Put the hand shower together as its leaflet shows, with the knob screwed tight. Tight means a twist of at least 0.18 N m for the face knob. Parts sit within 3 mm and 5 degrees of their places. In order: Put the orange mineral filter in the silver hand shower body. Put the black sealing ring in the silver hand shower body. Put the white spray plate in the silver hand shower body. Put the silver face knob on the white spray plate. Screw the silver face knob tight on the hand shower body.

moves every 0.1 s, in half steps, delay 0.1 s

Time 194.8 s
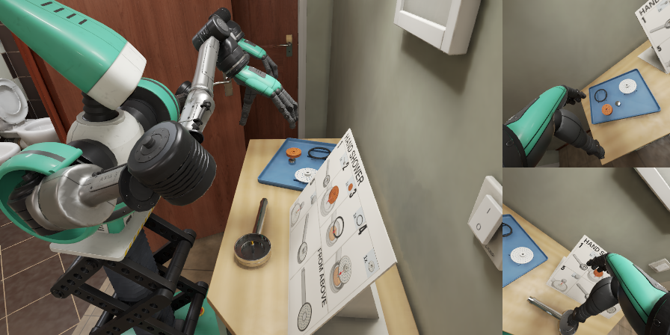C532 R503576421499600501599501487096t515488623i521606624m504606625r487607622l472604602e467556345 L498578511500600501401500513096t515512623i521394624m504394625r487393622l472396602e433597542

hold
B495500500
B482500500
B469500500
B463500500
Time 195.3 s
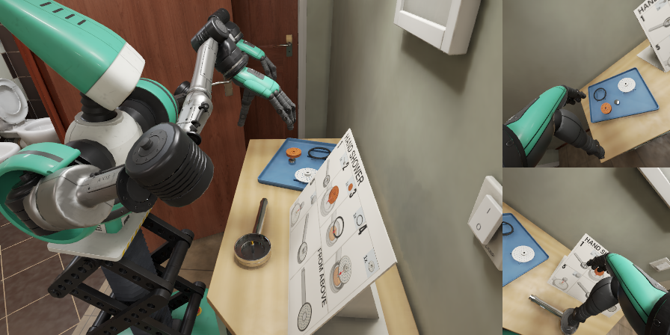C532 R498577422498600501599502487096t515488623i521606624m504606625r487607622l472604602e460556346 L493579512499600501401499513096t515512623i521394624m504394625r487393622l472396602e426597543

B469500500
B484500500
hold
hold
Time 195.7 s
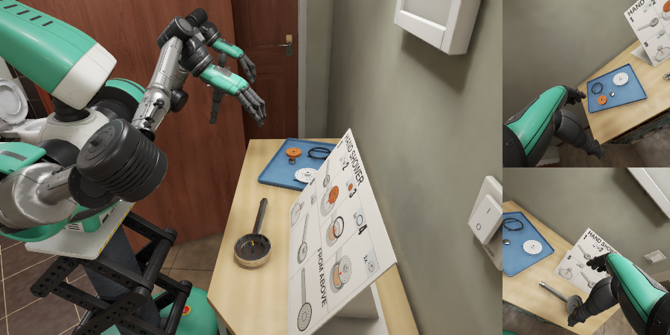C532 R487575424500600500599500487096t515488623i521606624m504606625r487607622l472604602e452555347 L481578513501600501401501513096t515512623i521394624m504394625r487393622l472396602e418597544

L513504498
hold
hold
hold
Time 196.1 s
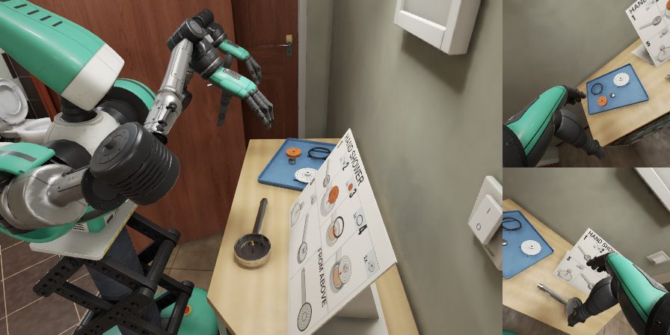C532 R488575423500600501599501487096t515488623i521606624m504606625r487607622l472604602e452556347 L482578513500600501401500513096t515512623i521394624m504394625r487393622l472396602e418597544

hold
hold
hold
hold
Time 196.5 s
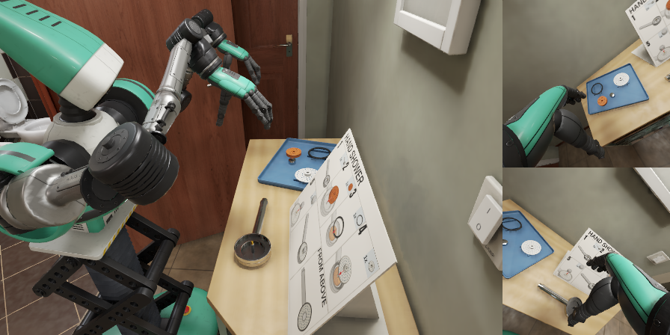C532 R489576423499600501599501487096t515488623i521606624m504606625r487607622l472604602e452556347 L483579513500600501401500513096t515512623i521394624m504394625r487393622l472396602e418597544

hold
Li501500500r500507501l500501501
Li502500500m501500500r500533498l502518507
Lm502500500r502561474l505549500
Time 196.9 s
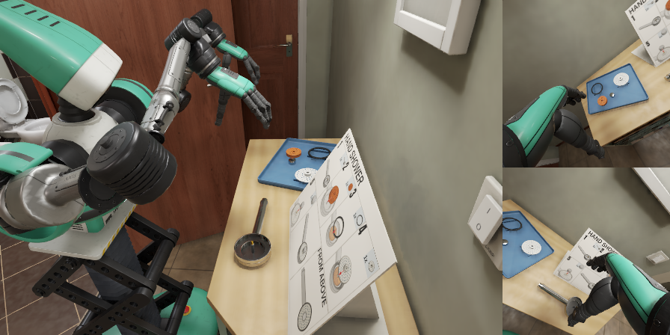C532 R489576423499600501599501487096t515488623i521606624m504606625r487607622l472604602e452556347 L483578513500600501401500513096t515512623i522395624m504394625r487406623l472401605e418597544

Li502500500r502553453l507562474
Lr504528453l505542452
Lr502506474l503514463
Lr500501492l500498483
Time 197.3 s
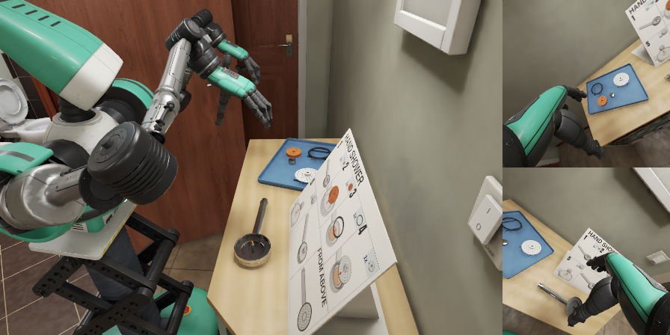C532 R489576423499600501599501487096t515488623i521606624m504606625r487607622l472604602e452556347 L483578513500600501401500513096t515512623i524395624m506394625r490460571l479463566e418597544

Lr500500495l500498494
R498500491 L504506499500498500500t500495501i500508501m500505500
R495502473e488488469 L515518499500496500500t500490501i500513501m500511500e491502502
R489502449500502500500e472474446 L529534497500492500500t500492501i500506500m500512500e487504502
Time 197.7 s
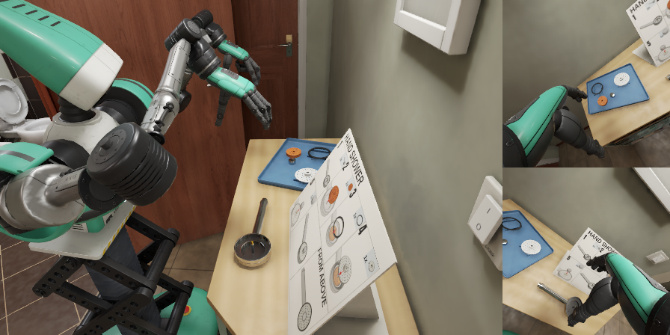C532 R488576421499600500599501487096t515488623i521606624m504606625r487607622l472604602e451555344 L484580513500600501401500511090t515507624i524403626m506399625r490460567l478461560e417597544

R483500430500504500500e455464426 L544550496500486500500t500494500i500504500m500505500e490510500
R478502414500504500500e447472417 L552562496500484500500t500499500i500501500e492514499
R475510406e448498411 L560570497500482500500t500490501i499507501m500504500r500499499l501500499
R474512401500504502500 L564574498500482498500t500498500i500501500m500502500r500499500l501500500
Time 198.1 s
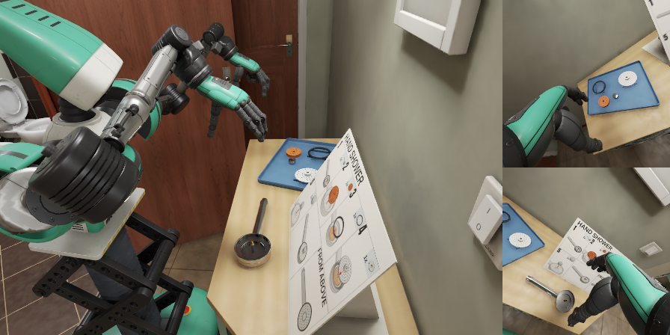C532 R484577404500600501599500484096t515488623i521606624m504606625r487607622l472604602e441550327 L495593513499600501400499500078t515500625i524408626m506406625r490460566l479461559e416599544

R472514399500504502500 L565576498500480498500t500492501i500503500m500503500r500500499
R472516399500504502500 L565578500500480498500t500502500i500498500m501500500r499500500
R472518399500504500500 L563578502500480498500r499500500e510486500
R475522406498504500500 L559576501500482498500t500503499r500500501
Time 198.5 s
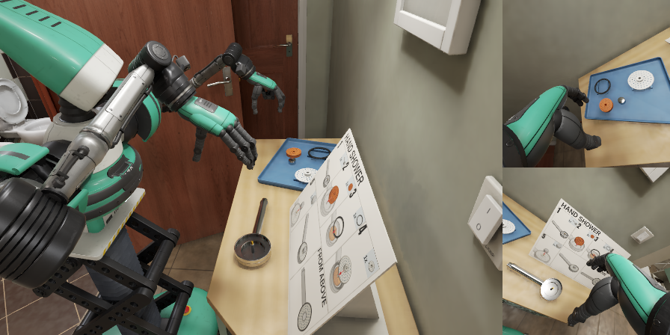C532 R478581383500600501598500481096t515488623i521606624m504606625r487607622l472604602e428558309 L509609512499600501401499486074t515497625i524408626m507408625r490460566l479461559e416596544

R481526419498504502500 L553568498500484498500e511464504
R484528426 L549566501500484498500e523490496
R483530419500504502500 L549572501500482498500e536548480
R477532408500504500500 L549578497500482498500e542574469
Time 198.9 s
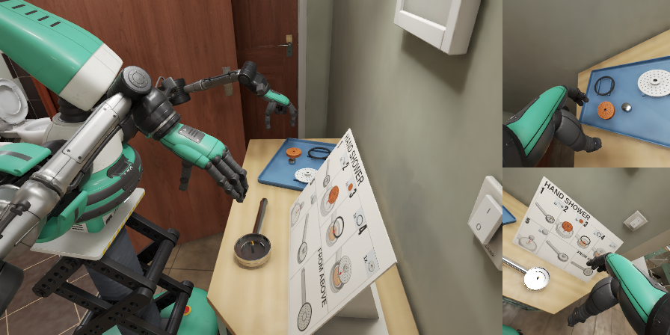C532 R474587366499600501598501479096t515488623i521606624m504606625r487607622l472604602e413566298 L519624513499600501403499474076t515498624i523407626m507408625r490460567l479461560e421596543

R474536401500504500500 L544576496500484498500
R474540403500504500500 L535570497500486498500
R477544406 L523556498500488498500
R479544408498504500500 L515542499500490498500
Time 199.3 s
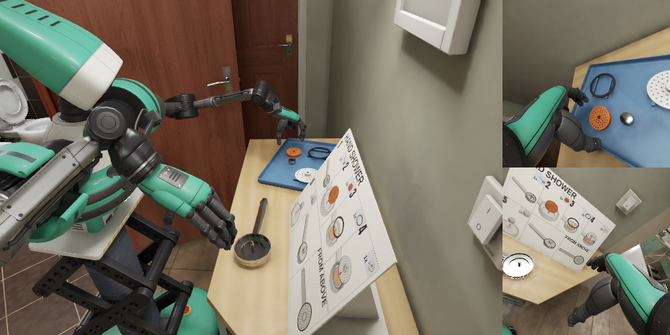C532 R468596345500600501597501477096t515488623i521606624m504606625r487607622l472604602e389576292 L527639512499600500407499464076t515498624i523407626m507408625r490460567l479461560e427607537

R479542419 L506528501
R481538431500504500500 L502516500
R485530448 L500506500500498500500
R489524463
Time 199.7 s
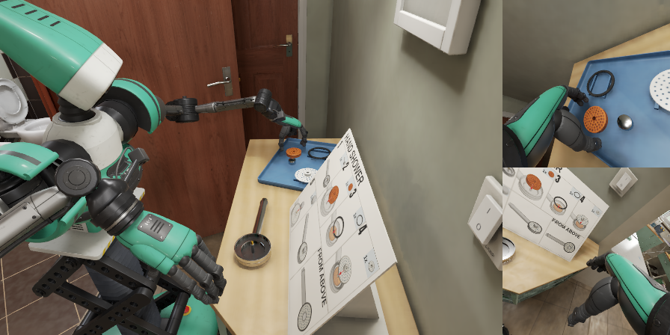C532 R464604330500600501597501474096t515488623i521606624m504606625r487607622l472604602e371580293 L527643512499600500408500462076t515498624i523407626m507408625r490460567l479461560e427609536

R494514478498502500500 L500500500
R498506489
R499502494
hold
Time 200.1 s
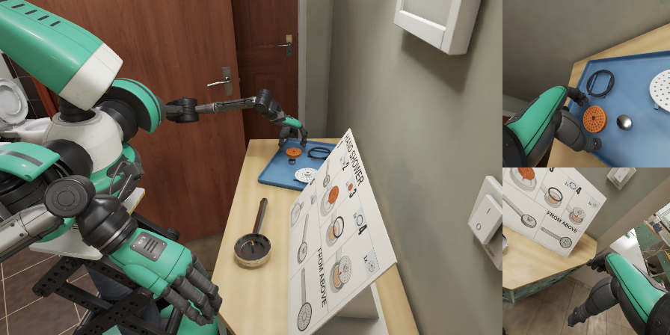C532 R463606327500600500596500474096t515488623i521606624m504606625r487607622l472604602e367581294 L528643512499600500408500461076t515498624i523407626m507408625r490460567l479461560e427609536

hold
hold
L502504498
L504512499
L504518499
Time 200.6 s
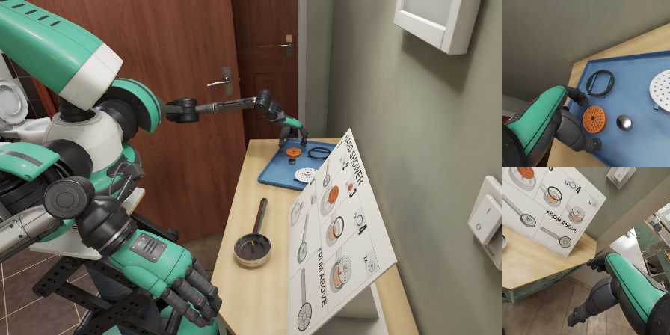C532 R463606327500600500596500474096t515488623i521606624m504606625r487607622l472604602e367581294 L528644512499600500408500461076t515498624i523407626m507408625r490460567l479461560e428610536

L502522498
L500518500
L498514500
L498506502
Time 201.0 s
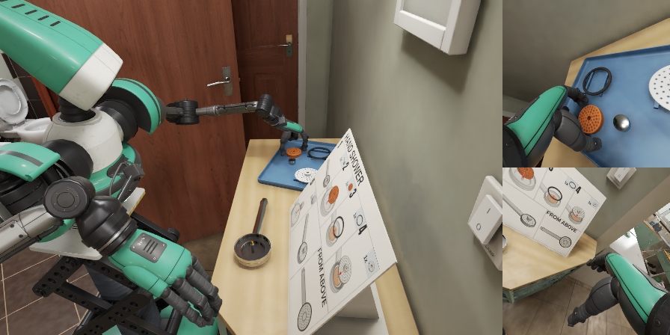C532 R463606327500600500596500474096t515488623i521606624m504606625r487607622l472604602e367581294 L528648512499600500408500461076t515498624i523407626m507408625r490460567l479461560e427611536

hold
hold
L500500500
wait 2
Lt500494500i500503499m500505500
hold
Lt500494500i500504500m500505500
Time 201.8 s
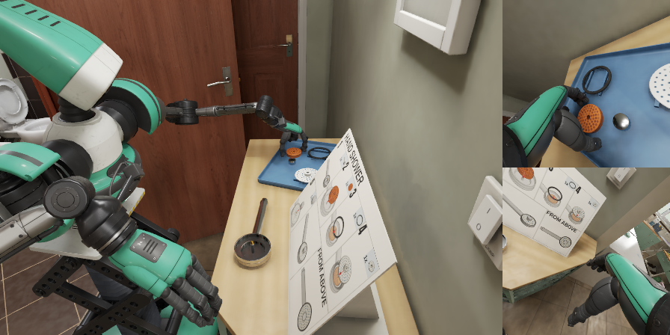C532 R463606327500600500596500474096t515488623i521606624m504606625r487607622l472604602e367581294 L528648512499600500408500461070t515495624i523410625m507410625r490460567l479461560e427611536

Lt500495500i500506500m500505500
Lt500495500i500506500m500505500
Lt500495500i500505500m500505500
Lt500496500i500505500m500505500
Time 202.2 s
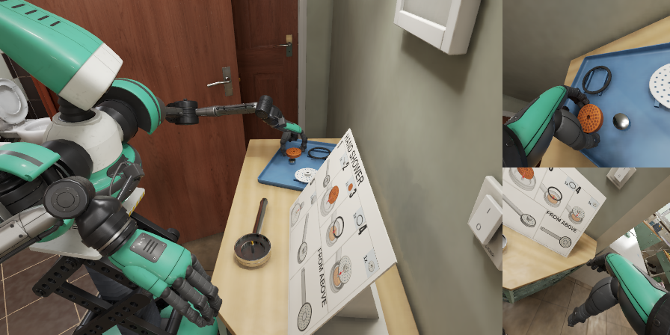C532 R463606327500600500596500474096t515488623i521606624m504606625r487607622l472604602e367581294 L528648512499600500408500461058t515489624i523416625m507417625r490460567l479461560e427611536

Lt500496500i500505500m500505500
Lt500501500i500505500m499500500
Lt500496500i500501500m500501499r500500499
Lt500490499i500502500m500503499r500500497l500500498
Lt501486499i500503500m500506499
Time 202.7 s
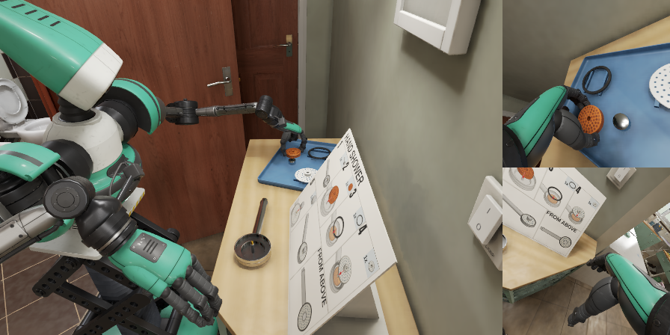C532 R463606327500600500596500474096t515488623i521606624m504606625r487607622l472604602e367581294 L528648512499600500408500461054t515489624i524419625m506419625r490460566l479461560e427611536

L500488500t501488499i500505500r500500497l501500497
L498468500t501488499i499506499m500507499r500500497
L496446489502506500500i499507499r500500497l501500498
L493430472500516500500r500500497l500500498
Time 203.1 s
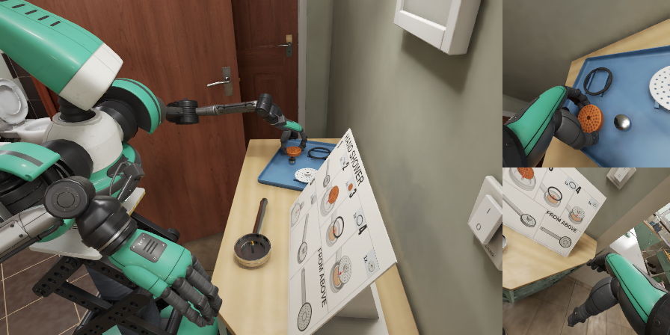C532 R464606327500600500596500474096t515488623i521606624m504606625r487607622l472604602e367581294 L528644512499600501408500462052t515487624i524419625m506419625r490460562l479460556e428609536

L489432449500522500500
L480448425500526500500i500506500r500500497l500500498
L473466405500528500500
L470478399500528500500r500499498l500499498
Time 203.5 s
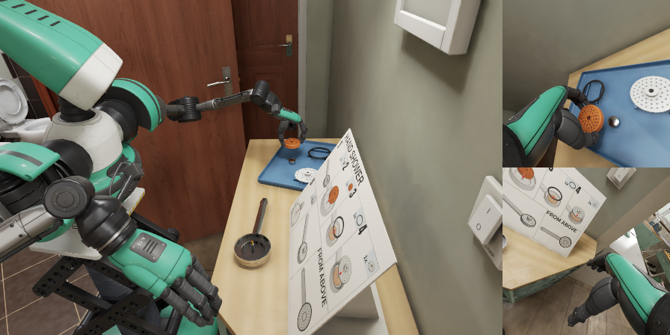C532 R463606327500600500596500474096t515488623i521606624m504606625r487607622l472604602e367581294 L525632499500600501403500477052t515487624i524420625m507419625r490460559l479460554e431609535

L469488394500528502500
L472494393500528502500
L472496393498528500500r499499499l500499499
L471496395498528500500
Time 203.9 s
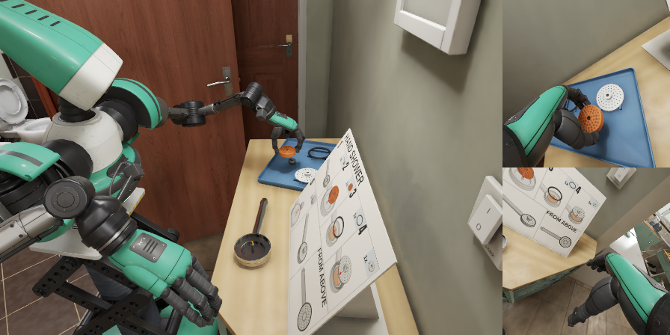C532 R463606327500600500596500474096t515488623i521606624m504606625r487607622l472604602e367581294 L518630477500600502400500498052t515487624i524420626m507419625r490459558l479459552e437613529

L469498394500528500500
L471500395500528502500r500499499
L472500393500528502500e539516455
L472502391498528500500e540514453
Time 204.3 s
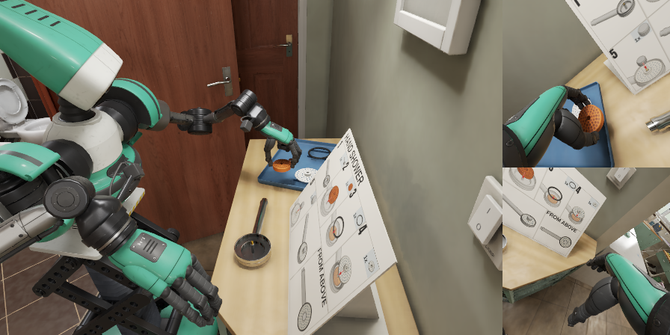C532 R463606327500600500596500474096t515488623i521606624m504606625r487607622l472604602e367581294 L512629454500600501402499518052t515487624i524420626m507419625r490458556l478459552e444618520

L470502390498528500500
L470500392500528500500
L471498395500528500500
L472498399498528500500
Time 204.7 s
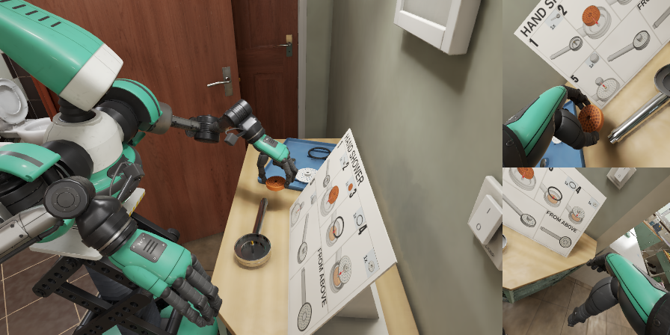C532 R463606327500600500596500474096t515488623i521606624m504606625r487607622l472604602e367581294 L505630431500600502408499538052t515487624i524420626m507419625r490458556l478459551e453621507

L474500401498528500500
L476504400498528500500
L477508406498526500500
L479512419500522500500
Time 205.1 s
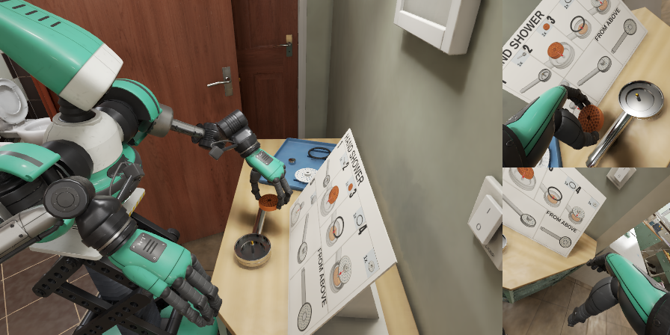C532 R463606327500600500596500474096t515488623i521606624m504606625r487607622l472604602e367581294 L500630410500600501417500556052t515487624i524420626m507419625r490458556l478459551e458622494

L483516438500518500500
L488520455498514500500
L491518474498508500500
L494514489498506500500
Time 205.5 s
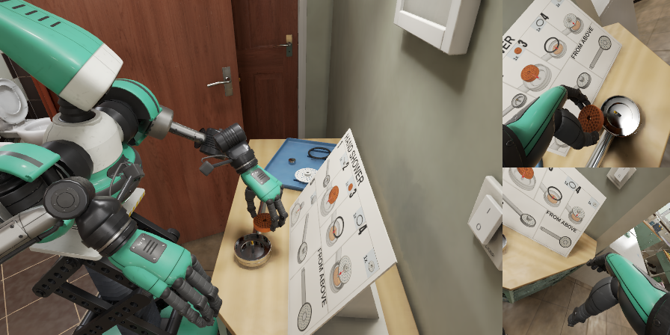C532 R463606327500600500596500474096t515488623i521606624m504606625r487607622l472604602e367581294 L496634398500600501425499566052t515487624i524420626m507419625r490458556l478459551e459623487

L496508497
hold
hold
hold
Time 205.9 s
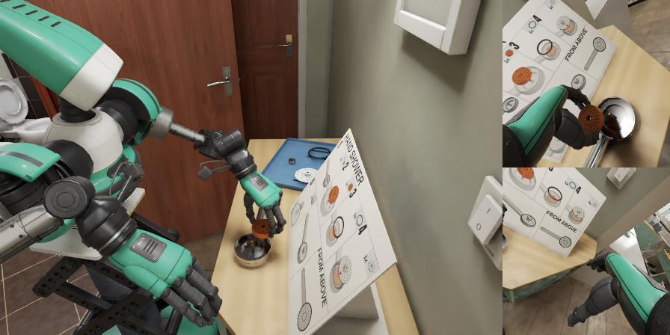C532 R463606327500600500596500474096t515488623i521606624m504606625r487607622l472604602e367581294 L496636397501600501426500567052t515487624i524420626m507419625r490458556l478459551e459624488

L498500498
L493500495t502488499i499506499r500499499
L489500492502500498500
L489500492
L491500492
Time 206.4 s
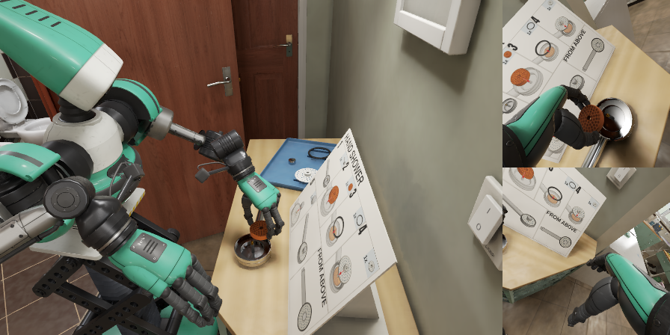C532 R463606327500600500596500474096t515488623i521606624m504606625r487607622l472604602e367581294 L494636396501600502426500567052t517487624i524420625m507420625r490457556l478459551e459624486

L491500492500500498500
L492500490502500498500
L490500490502500498500
L489500492
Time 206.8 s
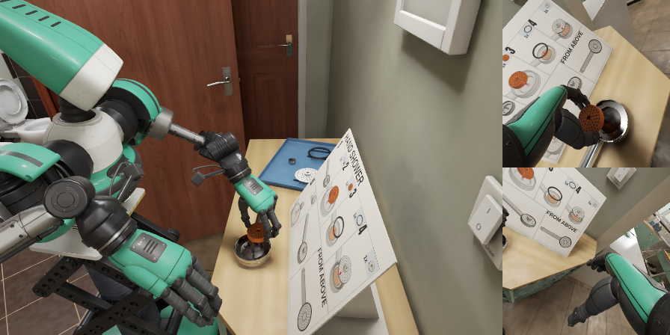C532 R463606327500600500596500474096t515488623i521606624m504606625r487607622l472604602e367581294 L492636394502600503426500567052t517487624i524420625m507420625r490457556l478459551e459624485

L491500492500500498500
L491500492503500496500
L489500492
L487500491502500498500
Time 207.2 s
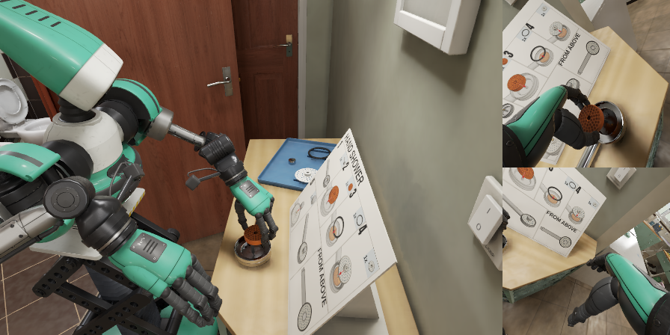C532 R463606327500600500596500474096t515488623i521606624m504606625r487607622l472604602e367581294 L490636392504600504426500567052t517487624i524420625m507420625r490457556l478459551e459624483

L489502494502500498500t499487499
L491502494503500496500
L493502493503500496500
L493502493505500495500
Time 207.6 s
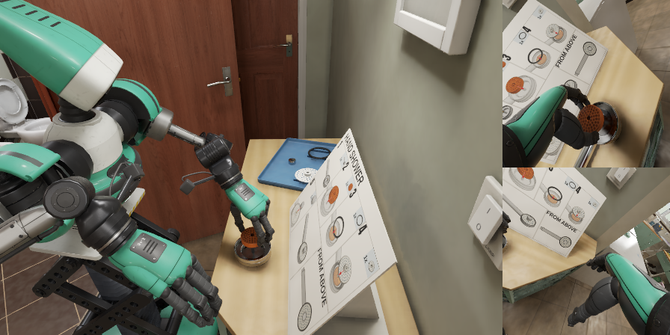C532 R463606327500600500596500474096t515488623i521606624m504606625r487607622l472604602e367581294 L489637391506600506426501567052t515487625i524420625m507420625r490457556l478459551e459624481

L493506495505500495500
L494508497503500494500
L496510499
L498510500500500500500
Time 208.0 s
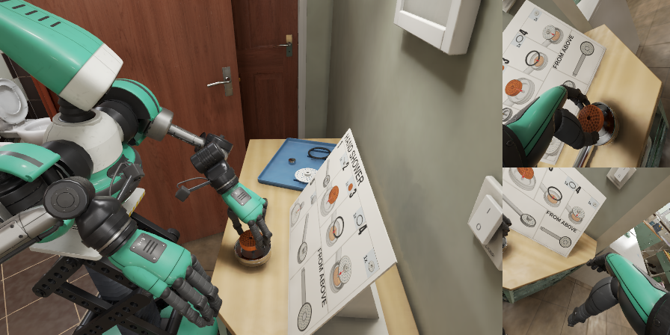C532 R463606327500600500596500474096t515488623i521606624m504606625r487607622l472604602e367581294 L488639390510599508426501567052t515487625i524420625m507420625r490457556l478459551e459625481

L500510500
L502512500
L502512502t502487498
L500510502
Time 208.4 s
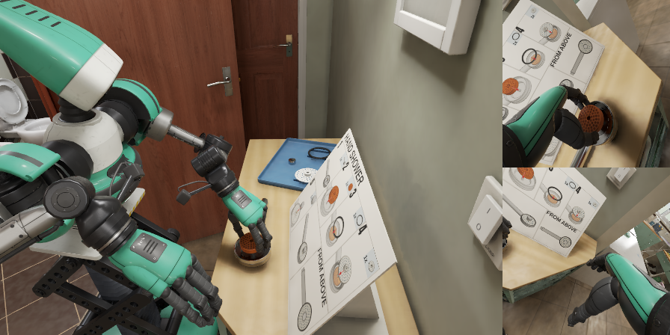C532 R463606327500600500596500474096t515488623i521606624m504606625r487607622l472604602e367581294 L488641390509599509426501567052t515487625i524420625m507420625r490457556l478459551e459625481

L500510500
L500510500
L500512500
L498512500
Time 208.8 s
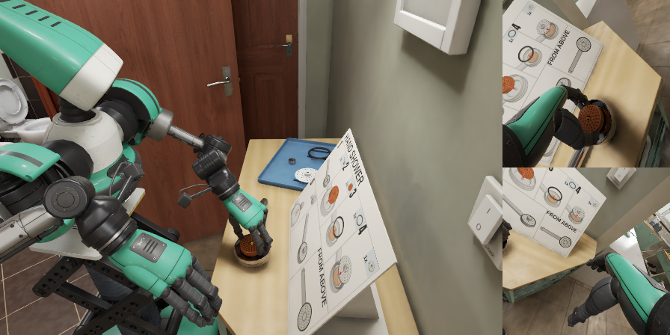C532 R463606327500600500596500474096t515488623i521606624m504606625r487607622l472604602e367581294 L488644390509599508426501567052t516487624i524420625m507420625r490457556l478459551e458626482

L498512500
L500508500
L500504500
hold
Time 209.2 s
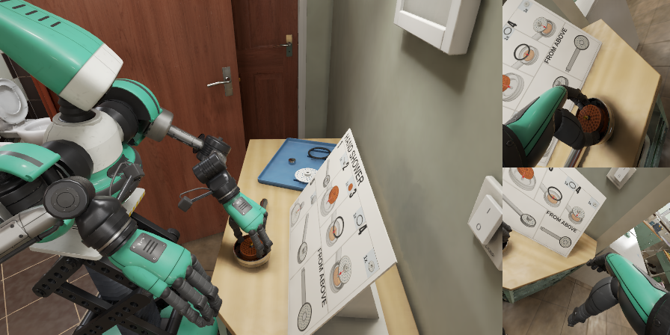C532 R463606327500600500596500474096t515488623i521606624m504606625r487607622l472604602e367581294 L488645390509599508426501567052t516487624i524420625m507420625r490457556l478459551e457627482

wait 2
Lt500494500i499503500m500503500
Lt499500500i500501500m500501500
Lt500501500i500499500m500499500
Lt500501500i500498500m500498500
Lt500502500i500497500m500497500
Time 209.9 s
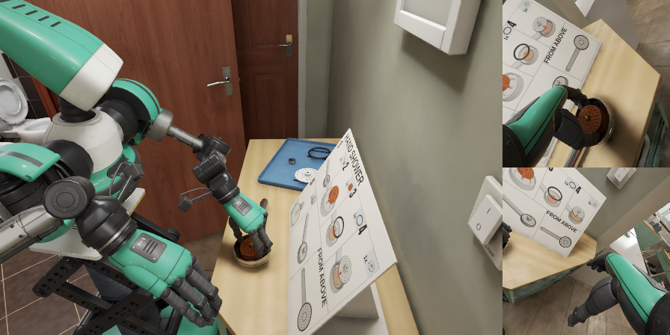C532 R463606327500600500596500474096t515488623i521606624m504606625r487607622l472604602e367581294 L488646390509599508426501567055t516489624i524419625m507419625r490457556l478459551e457627482

hold
Lt500503500m500497500
Li500497500
Lt501504500m500497500
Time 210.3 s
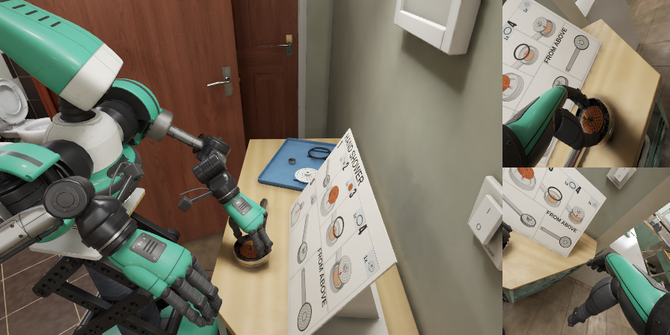C532 R463606327500600500596500474096t515488623i521606624m504606625r487607622l472604602e367581294 L488645390509599508426501567056t516488624i524418625m507417625r490457556l478459551e457627482

hold
Lt501505500i500496500m500497500
hold
L500494500t500506500m500496500
L500488502i501496500
L498474502t500507499e510486500
L498462502498500502500t500508499i501495499
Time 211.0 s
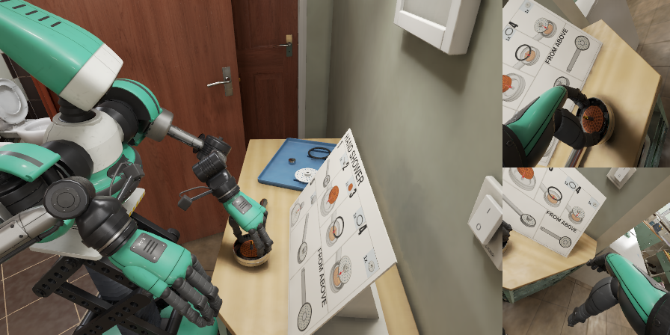C532 R464606327500600500596500474096t515488623i521606624m504606625r487607622l472604602e367581294 L488643390509599508426501567062t516492624i524415625m507414625r490457556l478459551e458626482

L502454511497500506500t500501500i500500499m500501500r500502502l500501502
L512450523495500507500t499497500i500502500m500502500r500502506l500501503
L522456533492500509500t499496501m500502500r500501504l501503504
L525472539492500509500r500500503l501501505
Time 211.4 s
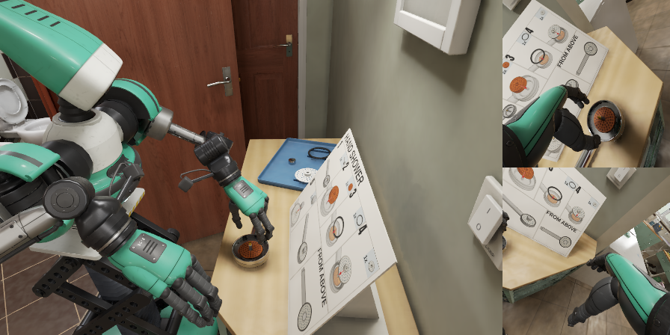C532 R463606327500600500596500474096t515488623i521606624m504606625r487607622l472604602e367581294 L490633394505600504426501567062t516492624i524415625m507415625r490459560l478460554e460623484

L520486536495500507500r500499504
L513494527497500506500i499501500l500499503
L507498516r500500502l500500502
L505500507r500500502
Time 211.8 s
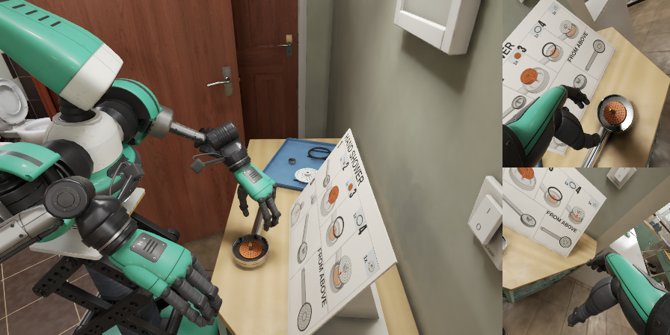C532 R463606327500600500596500474096t515488623i521606624m504606625r487607622l472604602e367581294 L493631400501600501426500567060t515491625i524416625m507415625r490459564l479460559e459623489

L502500502
Lr500501501
L500500500498500500500r500501501
hold
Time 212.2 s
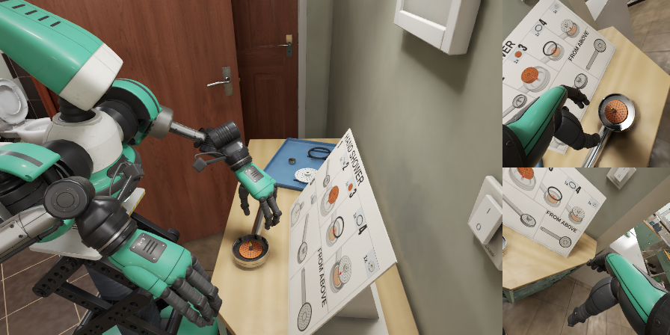C532 R463606327500600500596500474096t515488623i521606624m504606625r487607622l472604602e367581294 L493632400501600501426500567060t515491625i523416625m507415625r490460566l478461559e459623490

L500500500500500500500
L504496509t500495500i500506500m500505500
L512494525500498500500t500489500i500512500m500511500
L522490545500494500500t499489500i500512500m500512500
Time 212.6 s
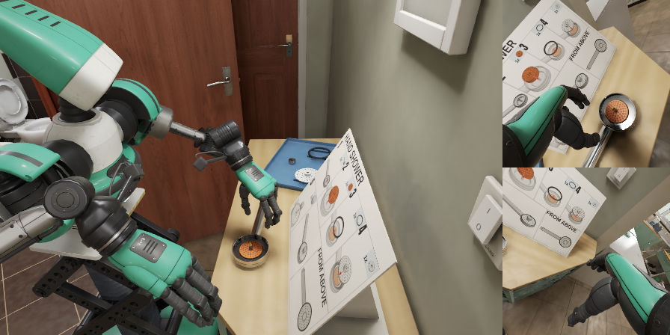C532 R463606327500600500596500474096t515488623i521606624m504606625r487607622l472604602e367581294 L494631402501600501426500567050t516486625i523422625m507421625r490460566l479461559e458623491

L533488563500492500500t499489500i500511500m500512500
L542488577500490500500t500490500i500504500m500505500
L551490585500490500500t500496500i500504500m500505500
L554494590500490500500t500496499i500503500m500504500
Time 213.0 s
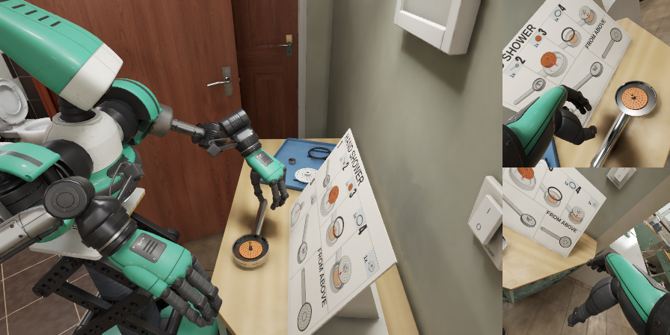C532 R463606327500600500596500474096t515488623i521606624m504606625r487607622l472604602e367581294 L503629418501600501421500562028t515474625i523432625m507431625r490460566l479461559e456621501

L551498593500490500500t500497499i500502500m500502500
L551500593500490500500t500498500m500501500
L556498592500490500500t500498500m500501500
L558496592502490500500t501494499i500503500m500504499r500500498l500500499
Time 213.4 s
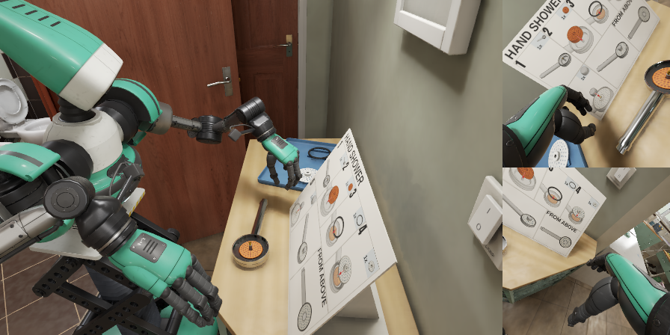C532 R463606327500600500596500474096t515488623i521606624m504606625r487607622l472604602e367581294 L515628437500600500417500556023t515472624i523434625m507434625r490460566l479461559e451618512

L556498592502490500500t500499500i500501500m500501500r499500500l501500500
L556500592500490500500t500502500m500499500r500500501
L556502592500488500500r500500501l500500501
L555500594500488500500
